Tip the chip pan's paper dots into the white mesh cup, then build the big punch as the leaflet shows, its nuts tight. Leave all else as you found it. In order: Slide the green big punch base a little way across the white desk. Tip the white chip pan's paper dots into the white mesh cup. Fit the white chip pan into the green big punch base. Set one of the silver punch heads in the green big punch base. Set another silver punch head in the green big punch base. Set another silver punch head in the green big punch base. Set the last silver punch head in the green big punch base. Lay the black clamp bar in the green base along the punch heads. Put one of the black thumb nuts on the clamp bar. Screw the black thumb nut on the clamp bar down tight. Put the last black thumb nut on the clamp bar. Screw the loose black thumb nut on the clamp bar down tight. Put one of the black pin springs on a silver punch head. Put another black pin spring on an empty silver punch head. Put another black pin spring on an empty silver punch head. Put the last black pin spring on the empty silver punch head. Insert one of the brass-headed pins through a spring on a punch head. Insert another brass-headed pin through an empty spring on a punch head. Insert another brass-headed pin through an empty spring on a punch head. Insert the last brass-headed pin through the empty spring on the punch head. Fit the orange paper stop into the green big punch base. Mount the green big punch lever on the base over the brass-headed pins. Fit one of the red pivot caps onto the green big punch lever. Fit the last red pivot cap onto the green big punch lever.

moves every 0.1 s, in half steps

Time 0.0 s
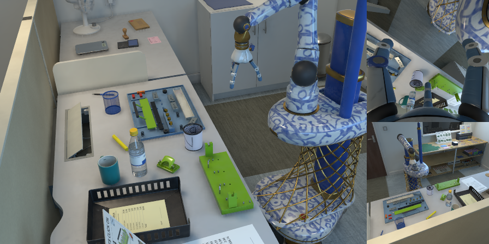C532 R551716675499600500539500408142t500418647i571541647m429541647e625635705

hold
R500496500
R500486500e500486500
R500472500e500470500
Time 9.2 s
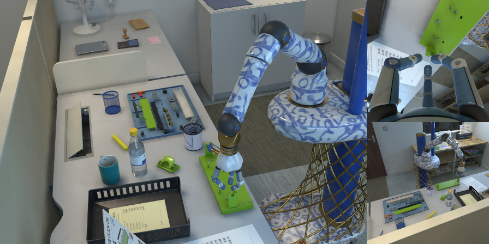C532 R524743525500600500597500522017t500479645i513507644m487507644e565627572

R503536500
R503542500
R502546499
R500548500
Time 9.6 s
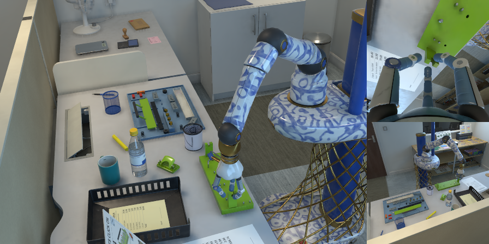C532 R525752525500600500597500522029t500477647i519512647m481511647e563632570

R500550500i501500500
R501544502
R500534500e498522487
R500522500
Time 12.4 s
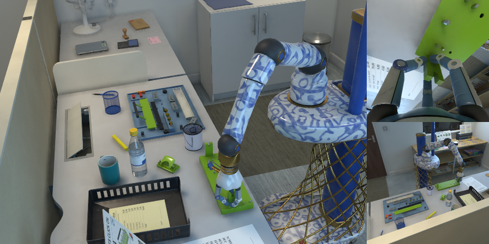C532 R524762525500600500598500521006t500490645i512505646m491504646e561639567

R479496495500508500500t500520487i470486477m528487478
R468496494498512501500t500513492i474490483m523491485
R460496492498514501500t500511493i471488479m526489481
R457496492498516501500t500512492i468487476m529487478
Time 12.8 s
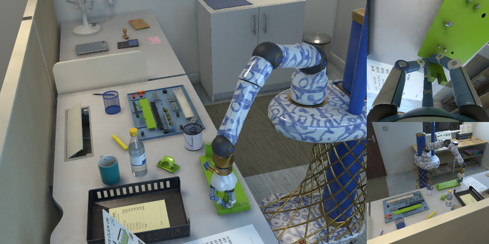C532 R518762524500600500599500513003t500495643i513505646m491504646e559642567

R457496492498516501500t500514491i465485472m531485474
R459496491500514503500i464486472m531485474
R457496492500514503500
R457496492498516501500t500512492i465488474m531485474
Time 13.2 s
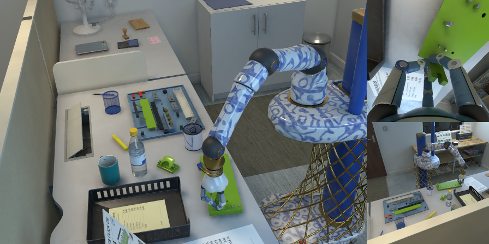C532 R510762523500600500600500502002t500496642i513505646m492505646e556647567

R457496489498516501500m532485473
R459496488500514503500i464488473
R459498488500514503500t500510493
R460496489498512501500
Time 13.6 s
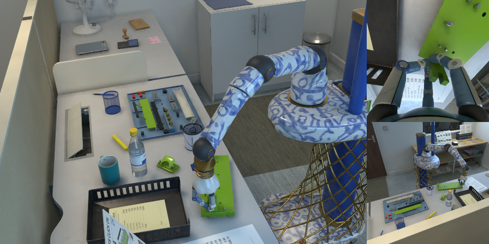C532 R503762522501600501600499491001t500497641i514505647m492506645e553654567

R469496491498510501500t501509494i463488472
R474496492
R485496493498504504500t501508495i462489472m532485472
Rt501508495i462489471
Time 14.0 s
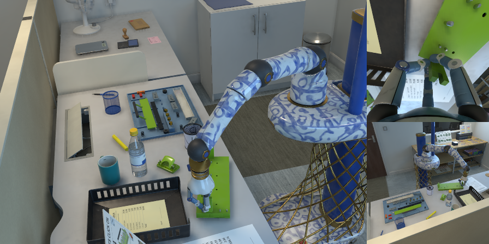C532 R500762521500600500599500487001t500497641i514505647m492505645e552658567

Rt501507496
Rt501507496m533485471
Rt501507496i461490471
Rt501506496
Rt501505497i469489478m526488480
Rt500502499i488497495m510496495
Rt500499500i500501500m499500500
Rt500499500i500501500m499501500
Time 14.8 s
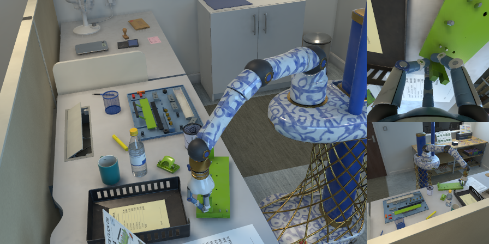C532 R500762521500600500599500487005t500496642i517507648m492506646e552657567

R496498498500500500500t500498500i500500499m498501500
Rt500497500i500500499m498501500
Rt500492501i502502498m494503500
Rt500486503i504505498m491505500
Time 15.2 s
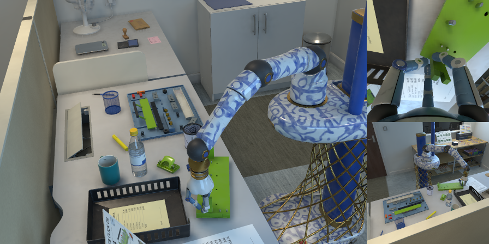C532 R499762521500600500599500487013t500490643i519508647m488508646e552658567

Rt500487504i504506499m491504501
Rt500490503i503504500m494503501
Ri499501501
R500494500i498499500
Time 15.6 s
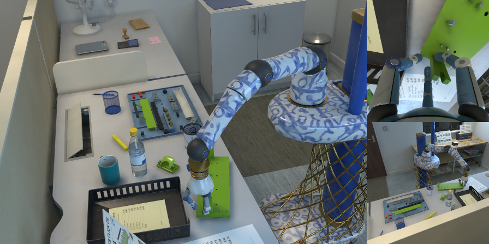C532 R499762520500600500599500487030t500478646i522513647m481511646e552658567

R500484500t500499500
R500458500t500499500i499499500m499500500
R500434500
R501428502
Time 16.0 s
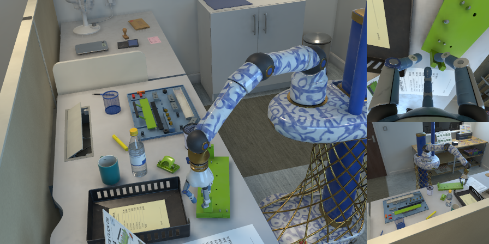C532 R499752520499600500599501487030t500477646i520512647m480511646e553652568

R501442502e512464503
R500466500
hold
hold
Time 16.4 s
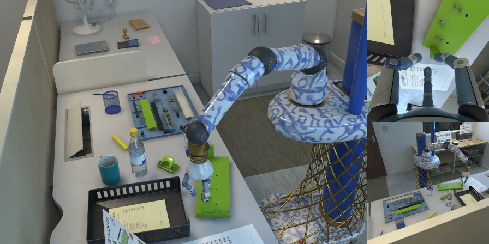C532 R499745520500600500599500487030t500477646i520512647m480511646e555647569

hold
R500492517500512500500t500497500i502502500m497502500
R497486537500528500500
R495482568500552500500t500492500i507504500m493504500
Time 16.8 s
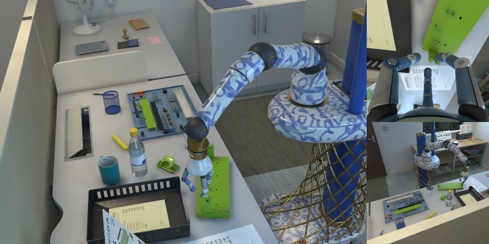C532 R499744526500600500596500473035t500474646i522513647m478513646e555644570

R494482594500572500500t500488500i511506500m489506500
R492488612500586500500
R494494618500590500500e508452531
R494498621500594500500e507462527
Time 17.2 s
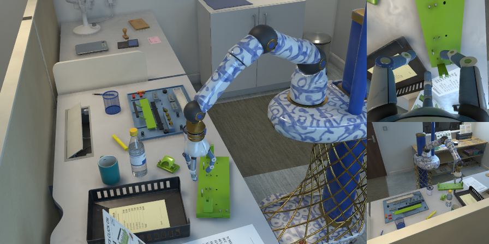C532 R497742550499600499561500421057t500463646i532518647m468518647e556631577

R492498622502594499500t500499500e504468529
R491500620502594499500e498476528
R491500620502594499500e496480528
R493500619502592499500e494486526
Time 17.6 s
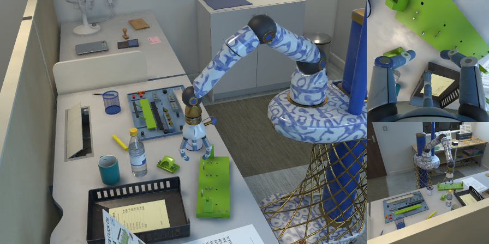C532 R496742575499600499496499400058t500463646i532519647m467518647e556625584

R492500622502594499500e490490527
R492500622500594500500e487494527
R492500622500592500500
R492500622502594499500
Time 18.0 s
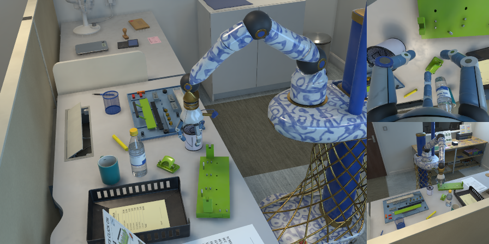C532 R494742602499600499432499426058t500463646i532519647m467518647e554624590

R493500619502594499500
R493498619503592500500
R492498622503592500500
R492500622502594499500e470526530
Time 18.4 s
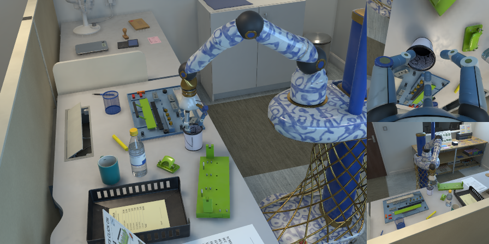C532 R492742628500600501401500487058t500463646i532519647m467518647e548626597

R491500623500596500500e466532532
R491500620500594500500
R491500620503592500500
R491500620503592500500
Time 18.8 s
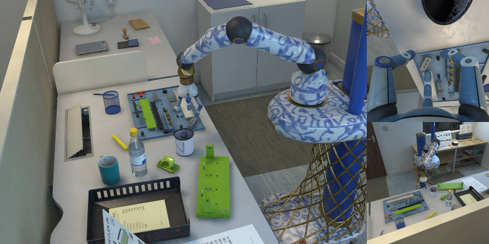C532 R491742650501600500411500546058t500463646i532519647m467518647e541633606

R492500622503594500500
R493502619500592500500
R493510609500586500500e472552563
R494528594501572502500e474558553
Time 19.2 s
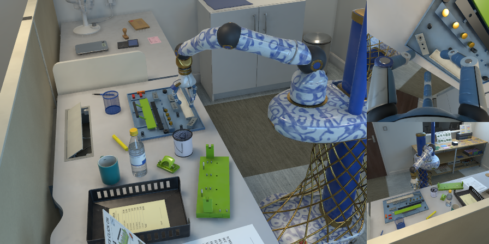C532 R489744678502600499466501594058t500463646i532519647m467518647e534643620

R496546570503554500500
R497562550501538502500
R498568534501526502500
R499556523501518502500
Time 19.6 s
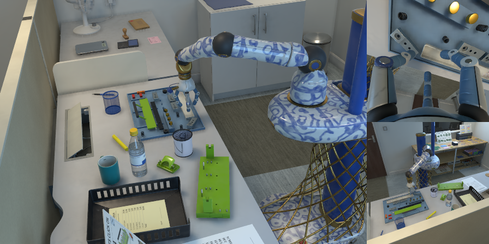C532 R488755687502600499491501600058t500463646i532519647m467518647e530656629

R498538514501512502500
R499518506
hold
hold
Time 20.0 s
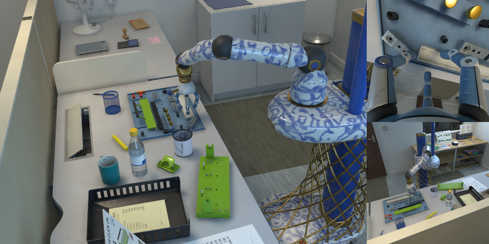C532 R488760689501600500497500600058t500463646i532519647m467518647e530659631

hold
hold
R500512500501498502500
R501524502501496502500
R501536502
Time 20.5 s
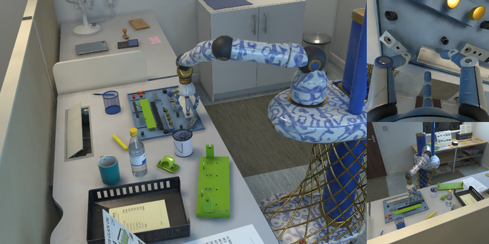C532 R488762689501600500496500600058t500463646i532519647m467518647e529660631

R501540502501498502500
R500532500
R500520500
R500510500
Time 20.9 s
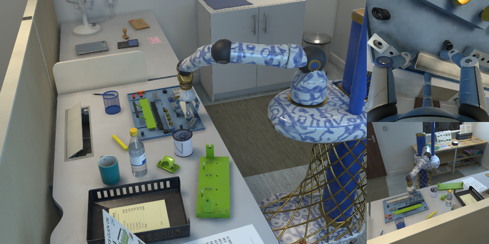C532 R488769689500600501494499600058t500463646i532519647m467518647e529664633

hold
hold
hold
Rt500505500i495497500m504498500
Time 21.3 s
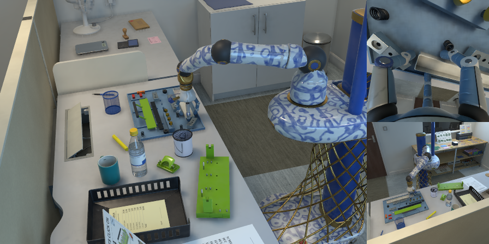C532 R488770689500600501494499600058t500463646i532519647m467518647e529665633

hold
Rm504498500
Rt500504500i495497500m504498500
Rt500504500i499500500m500501500
Rt500502500
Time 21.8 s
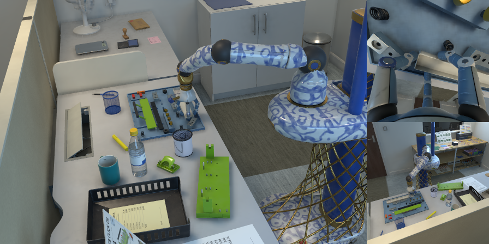C532 R488770689500600501494499600049t500469647i528516647m471517647e529665633

Rt500505498i491495497m509495497
Rt500510496i483490493m518489493
Rt500515494i478487490m523486490
Ri479490491
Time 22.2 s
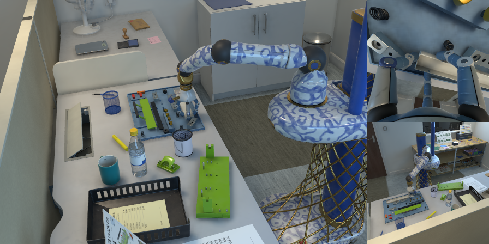C532 R488770689500600501494499600044t500471646i526513646m472516646e529665633

hold
Ri480493491m521489491
hold
hold
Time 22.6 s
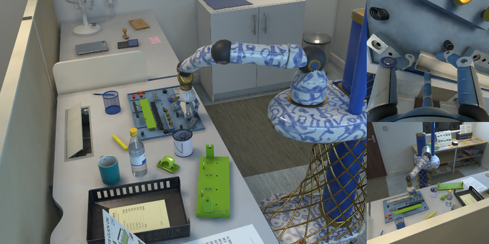C532 R488770689500600501494499600043t500472645i525513646m472515646e529665633

R500494500
R500486500
R500470500e501484492
R501454502i480493492m522488491e503474488
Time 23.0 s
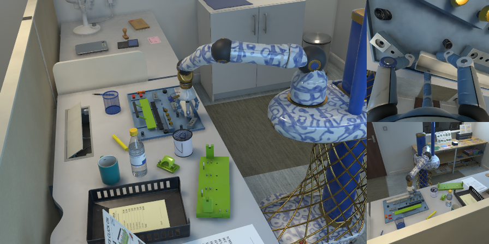C532 R488766689500600501494499600043t500472645i525513646m472515646e529663632

R500442500e503468490
R500438500e506464491
R500446500e505472489
R500462500e504480495
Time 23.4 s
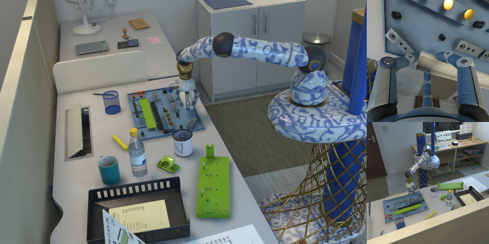C532 R488756690500600501494499600043t500472645i525514646m471515646e530656630

R500480500
R500494500i480493492m523489491
hold
hold
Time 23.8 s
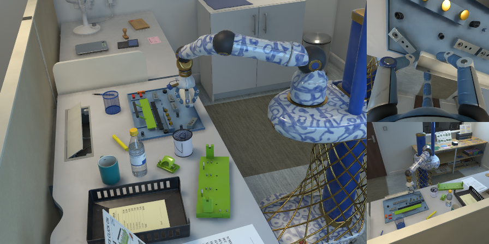C532 R488752689500600501494499600043t500472645i525514646m471515646e531654629

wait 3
R502500499
Rt500512496i479493492m524489490
hold
hold
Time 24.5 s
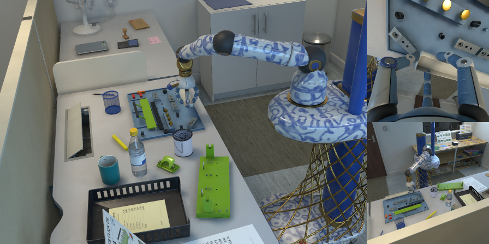C532 R488752689500600500494500600043t500473645i525515646m471516646e531654629

R493490498499488498500t500511496i479493491m523490490
R484480492498472497500
R472468486497448492500
R463458480495428486500
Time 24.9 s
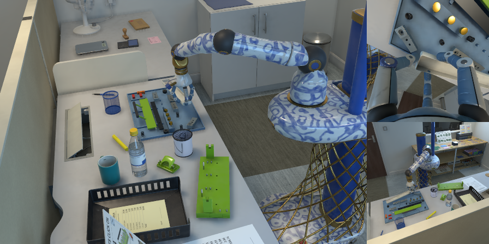C532 R484747687504600499467502594043t500473645i524515646m471516646e531653631

R459456478494418485500
R460458479497414485500e497518512
R463460480501412484500
R465462479503412483500
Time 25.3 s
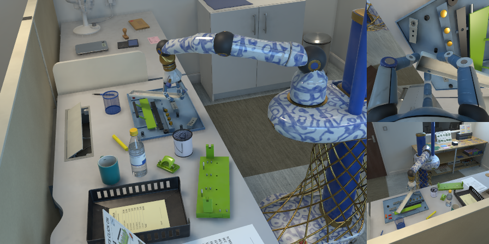C532 R476738682516599505418510556042t500474645i525515646m471516646e530657633

R466462480504414485500t499509497m524490490
R467462479508412487500
R468462476511414487500
R468462476512414489500
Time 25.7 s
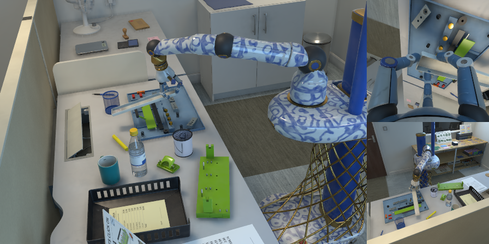C532 R469730678518596522402519496042t500474645i525515646m471516646e530657630

R467462479514412492500e505468439
R470462480514412495500e513458429
R472460478516412498500
R472460478517412500500
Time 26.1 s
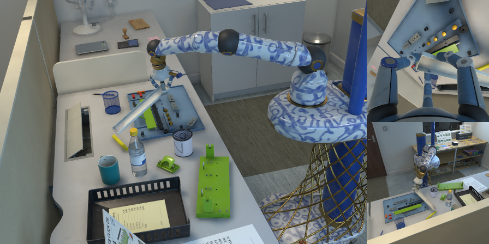C532 R462722675500592539425526440042t500474645i525515646m471516646e532648617

R472462478517412503500t499508498i478494491m525490490
R471464481516412505500
R473462483513412508500
R474462482511412509500t499507498m524491490
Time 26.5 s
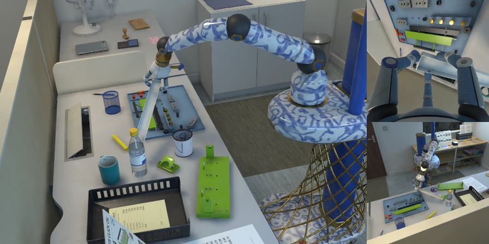C532 R455714670470587539474533409042t500475645i525515646m471517646e540632611

R473464483509412513500t499507498
R473464483508412514500t499506498i478495491
R471462484505410516500t499506498
R468460484500412517500t499506498m525491490e547468649
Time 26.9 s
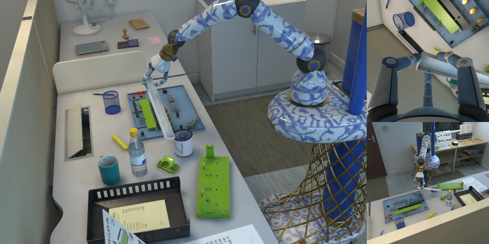C532 R448707666443581516531539413042t500475645i525515646m471517646e550618629

R463454483497414517500t499506498e541498661
R461452481496418515500t499506498i477495491e533530664
R467456489493436515500t499505498e525546640
R479466498494458512500t499505498e518550603
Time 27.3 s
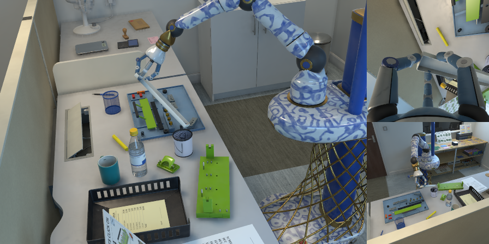C532 R441698662436575484566544439041t500475645i525515646m472517646e556621658

R490482500495480506500t499505498m525491489e511534559
Rt499504498
Rt499504498i477496490
R500500500t499504499
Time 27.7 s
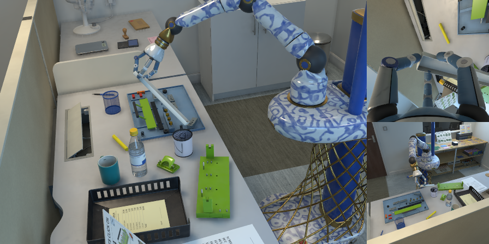C532 R440696662435574480568544442041t500475644i525515646m472516646e558625665

Rt499504499
Rt499504499i477496491
Rt499504499
Rt499504499m526492490
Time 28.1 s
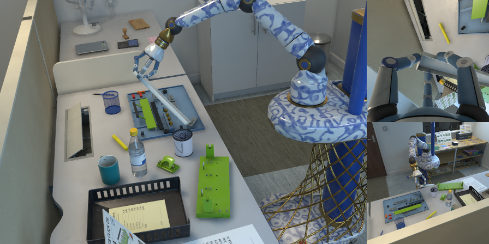C532 R440696662435574480568544442041t500475645i525515646m472516646e558626665

Rt499504499m526492489
Rt499504499
Rt499504499
Rt499504499m526493489e502508513
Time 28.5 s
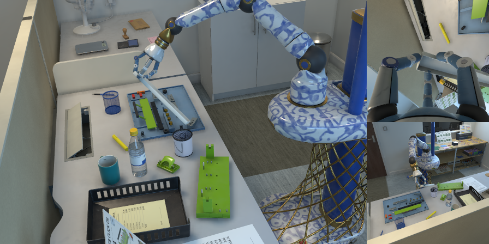C532 R440696662435574480568544442041t500475645i525515646m472516646e558626665

Rt499504499e507518530
Rt499504499e511526539
Rt499503499e511530542
Rt499503499e509534540
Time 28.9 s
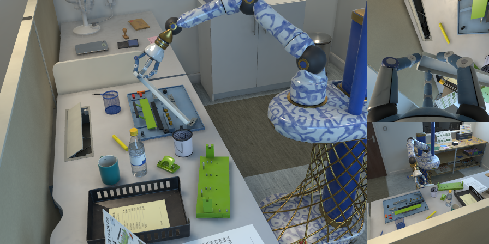C532 R440696662435574480568544442041t500475645i525515646m472517646e559630673

Rt499503499e508538541
R500500500t499503499e508546541
Rt499503499e505550538
Rt499503499e504556536
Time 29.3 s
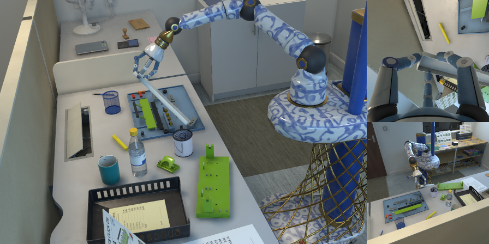C532 R440696662436574479568544441041t500475645i525514646m472517646e561640681

Rt499503499e500562534
R495498496498500501500t499503499e496552522
R486498491498498504500t499503499
R476496480495498506500t499503499
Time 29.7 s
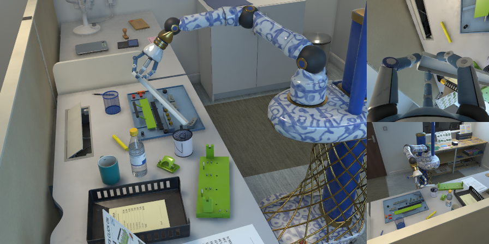C532 R438696660435572478568544441041t500475645i525514646m472517646e560649685

R470496472494498509500t499503499
R479498478492498513500t499503499
R497500485493498518500t499503499
R519500499492498523500t499503499m526493489
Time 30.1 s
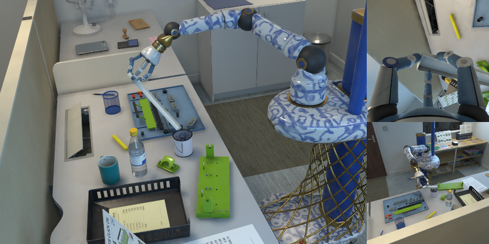C532 R435695656428564474564548440041t500475645i525514646m472517646e560652686

R536498508492498526500t499503499
R546496516492500526500t499503499
R551492515490500527500t499503499
R552488514490498527500t499503499
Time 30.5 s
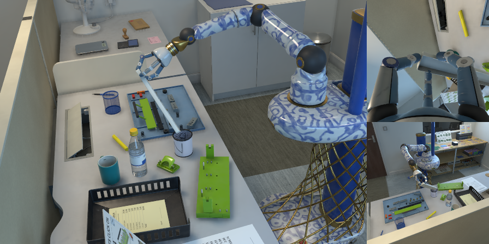C532 R444694659416547471553556437041t500475645i525514646m472517646e573651695

R551488515492498526500t499503499
R551488515492500526500t499503499
R551492512490498527500t499503499
R555494512489498525500t499503499e542470504
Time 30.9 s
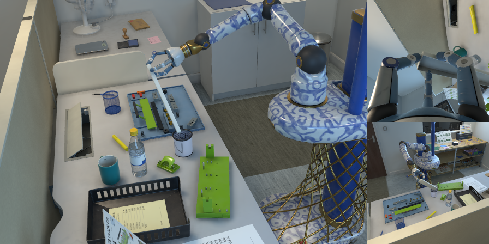C532 R455691662409527468542562434041t500475645i525514646m472517646e586646699

R555496514489498525500t499503499
R554498513492500526500t499503499
R552502514490500527500t499503499
R552502514490498527500t499503499
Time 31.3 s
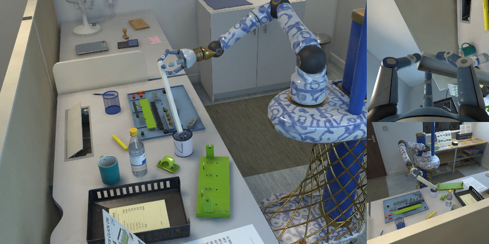C532 R467690666406507467530564429041t500475645i525514646m472517646e595647702

R553506516493498528500t499503499
R552508517493500528500t499503499
R549510513490500527500t499503499
R551512515490498527500t499503499
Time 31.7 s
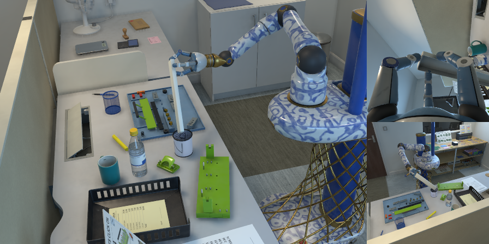C532 R478691669406487468517565426041t500475645i525514646m472517646e605658706

R551514515490498527500t499503499
R549518513490500527500t499503499
R548520515491500529500t499503499e529572506
R548524515491498529500t499503499
